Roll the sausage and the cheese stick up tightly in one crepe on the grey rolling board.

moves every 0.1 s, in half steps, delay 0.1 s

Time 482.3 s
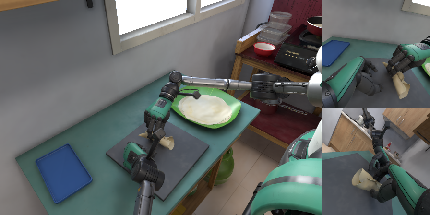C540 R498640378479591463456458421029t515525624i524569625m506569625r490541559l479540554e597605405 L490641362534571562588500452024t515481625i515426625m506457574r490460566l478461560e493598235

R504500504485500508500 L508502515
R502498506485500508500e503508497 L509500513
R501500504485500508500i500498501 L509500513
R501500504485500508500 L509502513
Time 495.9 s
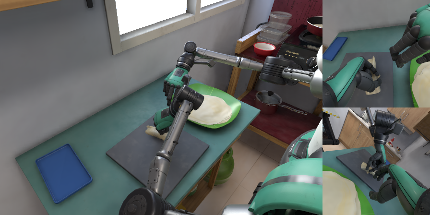C540 R517629412486596475454472416040t515519625i524575625m506575626r490540566l478539559e607594415 L510639387524594523596480483001t515466624i516442625m506457573r490460565l479461559e496608292

L500508500499492501500t500502501
L500506500499494501500
hold
hold
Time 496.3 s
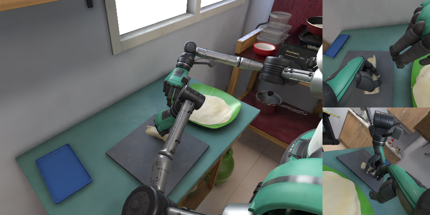C540 R517629412486596475454472416040t515519625i524575625m506575626r490540566l478539559e607594415 L510641387522595522597480490003t515467625i516440625m506457574r490460566l479461559e497608294

hold
L501500499t500499500
Li500500501
L501502501499498499500
L501500501497498497500t500499500i500501500
L501500501497500497500
L503500500497500497500t500498500i500502500
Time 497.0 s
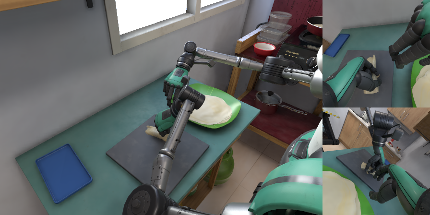C540 R517629412486596475454472416040t515519625i524575625m506575626r490540566l478539559e607594415 L511642387522595521597479491002t515466625i516440626m506457574r490460566l479461559e498608295

L500500500t500499500i500501500
L500502500497498497500t500498500
Lt500499500
L501504499497500497500
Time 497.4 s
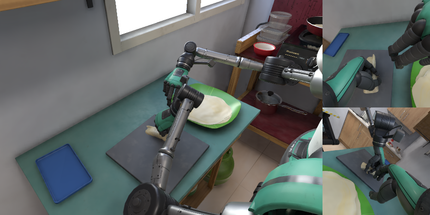C540 R517629412486596475454472416040t515519625i524575625m506575626r490540566l478539559e607594415 L511642387524595520597477491000t515464625i516442626m506457574r490460566l479461559e498608296

L500506497499500499500
L500506497
L500506497
hold
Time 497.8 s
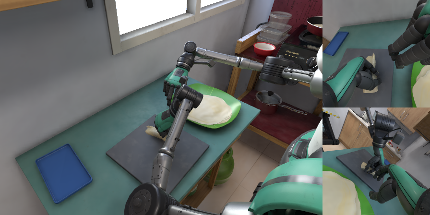C540 R517629412486596475454472416040t515519625i524575625m506575626r490540566l478539559e607594415 L511643387525595519597476492000t515464625i516442625m506457574r490460566l479461559e498609296

hold
hold
L501504499500502503500
L501504499501506507500
